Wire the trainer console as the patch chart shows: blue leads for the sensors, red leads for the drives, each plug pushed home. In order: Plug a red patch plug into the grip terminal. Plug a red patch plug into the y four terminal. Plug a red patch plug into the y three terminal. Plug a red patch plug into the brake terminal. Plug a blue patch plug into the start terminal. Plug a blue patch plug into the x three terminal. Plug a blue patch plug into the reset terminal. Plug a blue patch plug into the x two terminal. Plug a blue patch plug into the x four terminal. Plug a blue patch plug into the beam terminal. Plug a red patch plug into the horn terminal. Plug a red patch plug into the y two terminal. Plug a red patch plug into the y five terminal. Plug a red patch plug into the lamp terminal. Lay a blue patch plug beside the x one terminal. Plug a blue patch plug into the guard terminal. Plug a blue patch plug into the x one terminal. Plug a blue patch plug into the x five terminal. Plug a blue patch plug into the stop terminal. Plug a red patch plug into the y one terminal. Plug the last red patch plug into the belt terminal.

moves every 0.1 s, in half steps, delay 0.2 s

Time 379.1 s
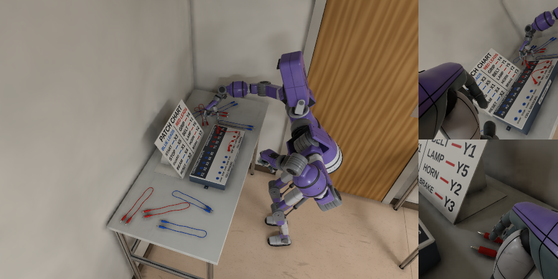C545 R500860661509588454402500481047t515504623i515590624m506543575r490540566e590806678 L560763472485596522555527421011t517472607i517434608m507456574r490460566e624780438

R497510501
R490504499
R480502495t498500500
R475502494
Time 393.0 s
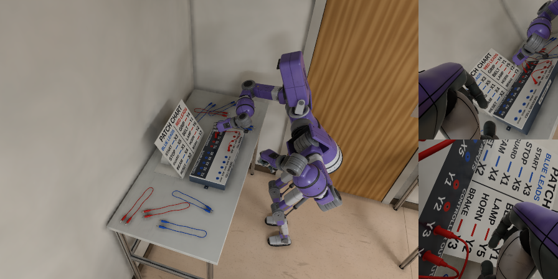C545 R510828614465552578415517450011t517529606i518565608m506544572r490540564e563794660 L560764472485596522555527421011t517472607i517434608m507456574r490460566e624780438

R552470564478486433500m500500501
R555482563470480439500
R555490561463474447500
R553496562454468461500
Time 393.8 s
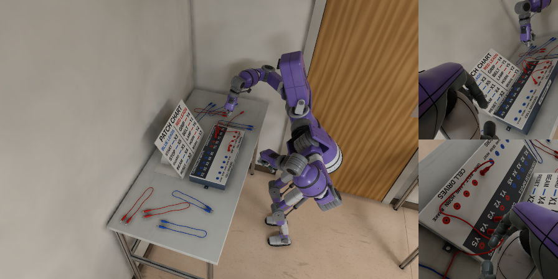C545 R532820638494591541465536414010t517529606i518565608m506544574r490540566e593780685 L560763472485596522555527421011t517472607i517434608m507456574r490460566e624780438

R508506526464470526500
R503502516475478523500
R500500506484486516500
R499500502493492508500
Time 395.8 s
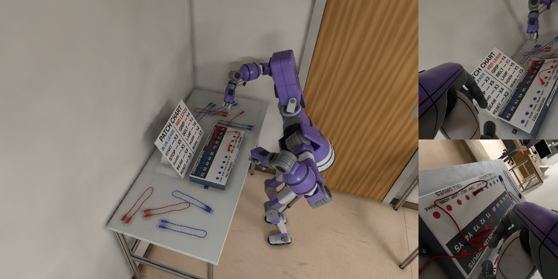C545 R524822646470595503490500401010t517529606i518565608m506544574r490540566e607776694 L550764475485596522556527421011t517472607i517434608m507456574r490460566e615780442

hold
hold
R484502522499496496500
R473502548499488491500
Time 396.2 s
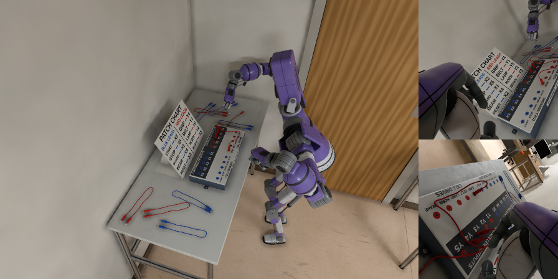C545 R525821646470595503490500400010t517529606i518565608m506544574r490540566e607776694 L550763475485596522556527421011t517472607i517434608m507456574r490460566e615780442

R469502580500478481500
R483500600501468471500
R519498601505456461500
R558500585508450458500
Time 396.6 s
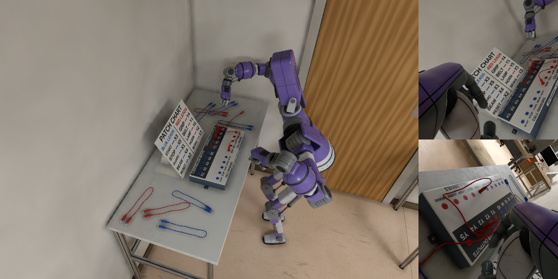C545 R520822658478598500501500400010t517529606i518565608m506544574r490540566e601779694 L550763475484596522556527421011t517472607i517434608m507456574r490460566e615780442

R588508564513448456500
R598518546517448455500e491500497
R588540534520448458500e490490499
R571560526521452463500e488484498
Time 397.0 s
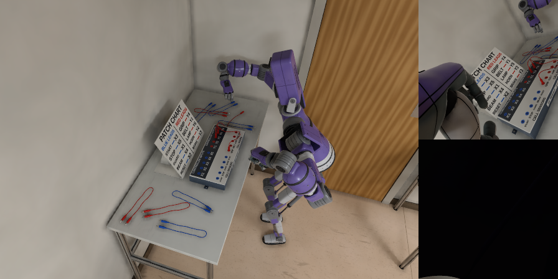C545 R533823673506600502534500406010t517529606i518565608m506544574r490540566e590782691 L550763475484596522556527421011t517472607i517434608m507456574r490460566e615780442

R554584520522456465500e479496493
R540602513523458470500e468516487
R523606506520466477500e463530483
R513594500516476484500e463530483
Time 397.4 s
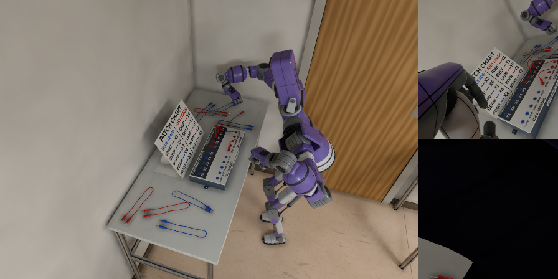C545 R548836679527594522563500422010t517529606i518565608m506544574r490540566e588780691 L550763475484596522556527421011t517472607i517434608m507456574r490460566e614780442

R505568497509486492500
R503550497
R501528498
hold
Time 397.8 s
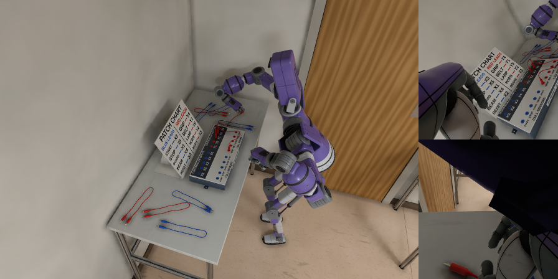C545 R551853680532588535574500433010t517529606i518565608m506544574r490540566e581786687 L550764475485596522556527421011t517472607i517434608m507456574r490460566e615780442

hold
hold
R510502514500502500500
R521508530500506500500
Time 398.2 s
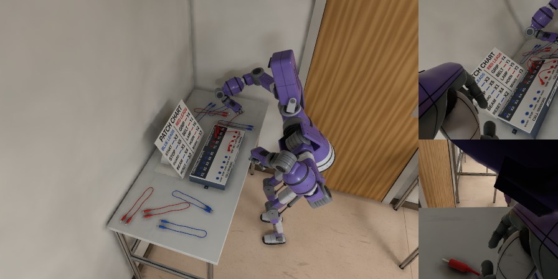C545 R551856680532588535574500433010t517529606i518565608m506544574r490540566e580787687 L550763475485596522556527421011t517472607i517434608m507456574r490460566e614780442

R531518540500508500500
R530528537499506502500
R519540525499506502500
R509544511500504500500
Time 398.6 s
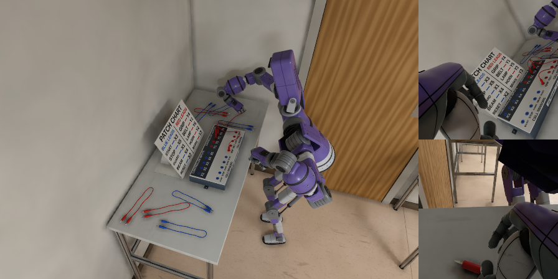C545 R555858686533588534571500430010t517529606i518565608m506544574r490540566e583787688 L550763475485596522556527421011t517472607i517434608m507456574r490460566e614780442

R503540503
R502528501
R500518500
R500512500
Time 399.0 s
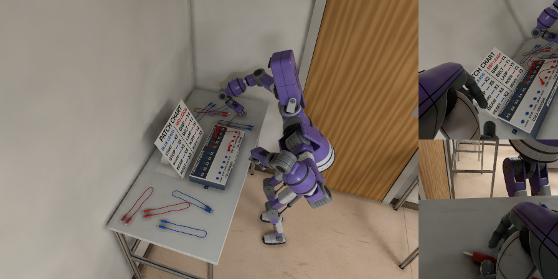C545 R557866688533588533570500429010t517529606i518565608m506544574r490540566e584789688 L550764475485596522556527421011t517472607i517434608m507456574r490460566e615780442

hold
hold
hold
R500500500t500505500i500495500
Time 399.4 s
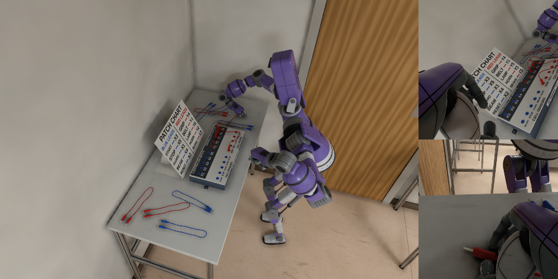C545 R557868688533588533570500429010t517529606i518565608m506544574r490540566e583791687 L550763475485596522556527421011t517472607i517434608m507456574r490460566e614780442

hold
Ri500495500
Ri501494500
hold
Rt501502500i501494500
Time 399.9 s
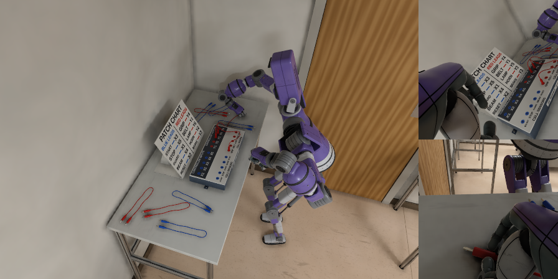C545 R557868688533588533570500429003t517533606i518560608m506544574r490540566e583791687 L550763475485596522556527421011t517472607i517434608m507456574r490460566e614780442

Rt501499499i500498499
Rt501503498i501497497m500500498r500500498
Rt501506496i501495495m500500497r500500497
Ri501494496m500500497
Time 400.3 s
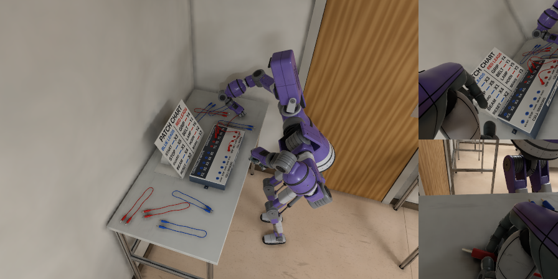C545 R557868688533588533570500429002t518533606i519556608m506544574r490540566e583791687 L550763475485596522556527421011t517472607i517434608m507456574r490460566e614780442

Rt500507497i501492497m500500497r500500497
Rt500506498i501493497m500500497r500500497
Rt500503499i501496498m500500497
Rm500500497r500500497
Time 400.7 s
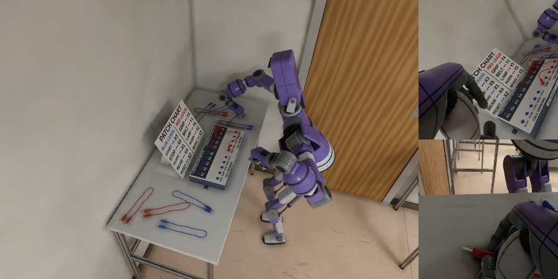C545 R557868688533588533570500429000t518534606i519556608m507544570r490540562e583791687 L550763475485596522556527421011t517472607i517434608m507456574r490460566e614780442

Rm500500497
Rm500500497r500501498
hold
hold
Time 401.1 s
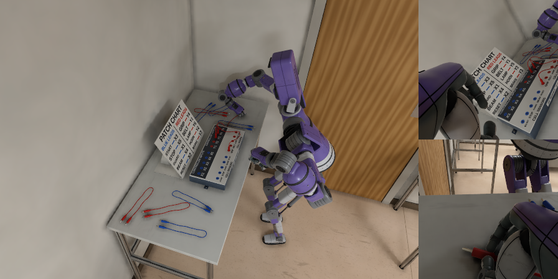C545 R557868688533588533570500429001t518534606i519556608m507544566r490540558e583791687 L550763475485596522556527421011t517472607i517434608m507456574r490460566e614780442

R500494500m500501499r500501499
R500486500
R500468500
R500452500499500502500
R499436497490502509500
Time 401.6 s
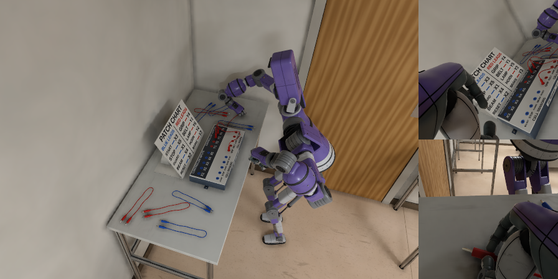C545 R557867688533588533570500429001t518534606i519556608m507545564r490542557e583790688 L550763475485596522556527421011t517472607i517434608m507456574r490460566e614780442

R497432495481502519500
R495436490468500531500t500504498i501495498r500501500
R492444485456500542500t500505497i501494497m500500499r500501499
R487454481452500549500t500506497
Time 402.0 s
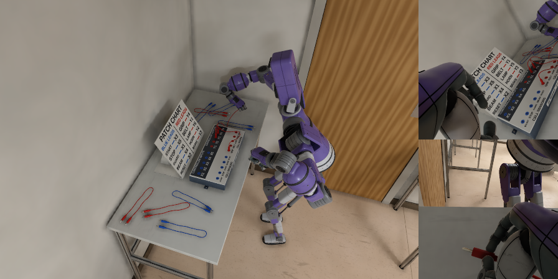C545 R556854687525594525570501428001t518534606i519556608m507545564r490542557e590785691 L550764475485596522556527421011t517472607i517434608m507456574r490460566e614780442

R484458478452502549500i501493496
R475458466454512548500t500507496i501492495m500500499
R469456454462522544500t500508496
R460454444478530528500t501509496i502491495
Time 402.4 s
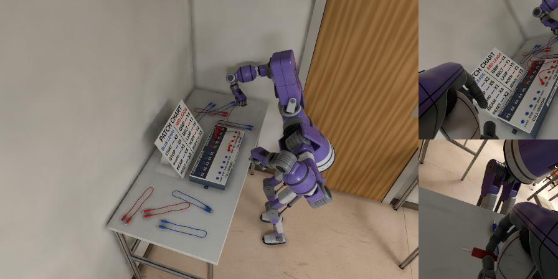C545 R552845681492599492569500428001t518534606i519556608m507545563r490543556e604779694 L550763475485596522556527421011t517472607i517434608m507456574r490460566e614780442

R455456440490534511500
R454462442497530503500t501508497i502492496r500500499
R464470452498522499500t501508496i501491495
R481484470t501509495
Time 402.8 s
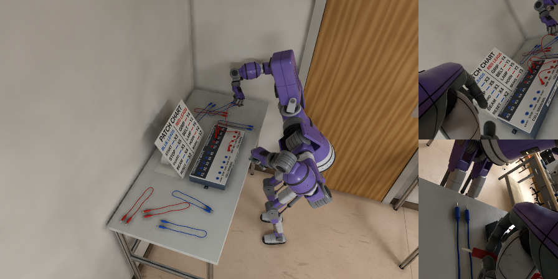C545 R543835670472595483552500415001t518535606i520556608m507545563r490543556e612776694 L550763475485596522556527421011t517472607i517434608m507456574r490460566e615780442

Rt500506497i500493496
Rt500504498i500495497
R499500502m500500501r500500501
hold
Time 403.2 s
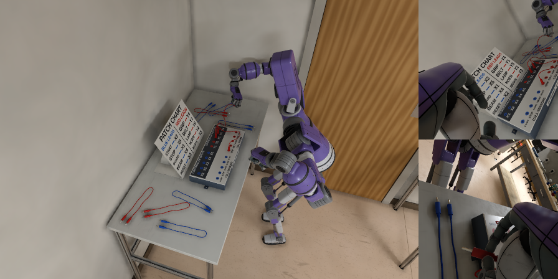C545 R540832665471595485546500411001t518534606i519556609m507545563r490543555e610776694 L550763475485596522556527421011t517472607i517434608m507456574r490460566e614780442

B498502500
B492508500
B484517500
B476525500
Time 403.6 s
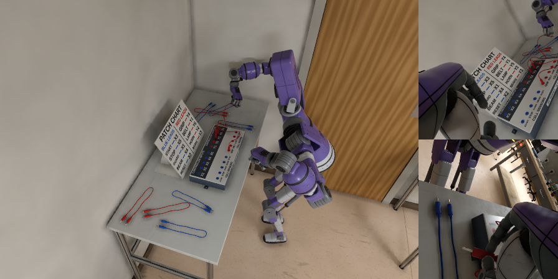C545 R540833665471595485546500411001t517534606i519556609m507545564r490543556e610776694 L550763475485596522556527421011t517472607i517434608m507456574r490460566e615780442

B472530501
B471531501
B474528500
R497502503500502500500 B478523500
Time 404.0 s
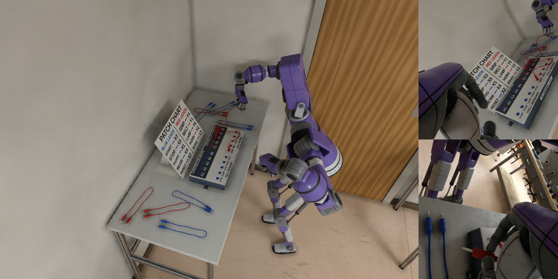C545 R549832654471595485547500412001t517534606i519556609m507545564r490543556e618776685 L560764464484596522556527421011t517472607i517434608m507456574r490460566e623780433

B485515500
hold
hold
hold
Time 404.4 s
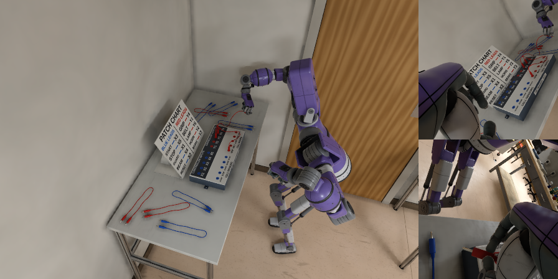C545 R557832645471595485546500411001t517534606i519556609m507545564r490543556e627776675 L568764455484596522556527421011t517472607i517434608m507456574r490460566e632780422

R497502501
hold
hold
hold
